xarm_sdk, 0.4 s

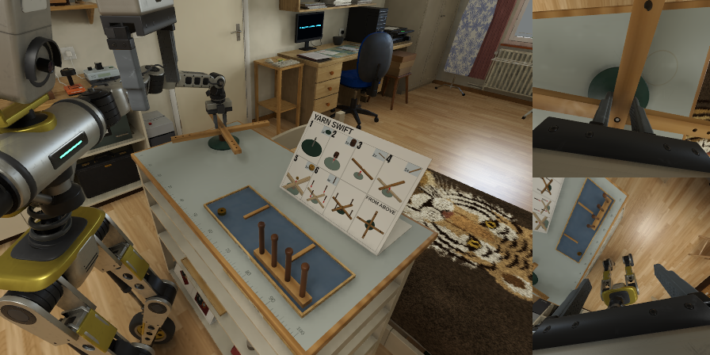R 386 -115 530, 0 0 -100, 0 -100 0, 110. L 259 732 76, 0 0 -100, 89 46 0, 29. Base. Camera 574 -520 661, -7 82 -57, 100 8 0
right.set_servo_cartesian([386.1, -115.1, 530.3, 180.0, 0.0, 0.0])
right.set_gripper_position(850)
left.set_servo_cartesian([258.8, 732.4, 75.7, -180.0, 0.0, 117.1])
left.set_gripper_position(227)
base.move(0.0, 0.0, 0.0)

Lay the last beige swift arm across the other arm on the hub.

right.set_servo_cartesian([386.2, -115.3, 530.3, 180.0, 0.0, 0.0])
left.set_servo_cartesian([259.0, 732.4, 74.3, -180.0, 0.2, 117.0])
left.set_gripper_position(10)
